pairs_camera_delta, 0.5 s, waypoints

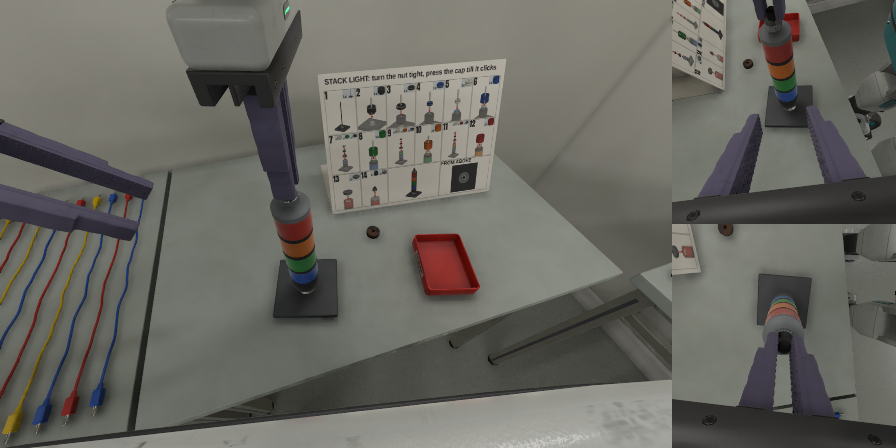R -57 -48 289, 0 62 79, -5 78 -62, 14. L -223 -19 279, 71 32 63, 17 78 -60, 48. Base. Head -5 52. Camera 487, 0 -62 -79

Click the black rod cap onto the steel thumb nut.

R: position x=+1 y=+7 z=+10 rotation rx=-0.1 ry=+0.1 rz=-0.1 grip=-14 | L: position x=+0 y=+0 z=+0 | head pan=+0.1 tilt=+0.0
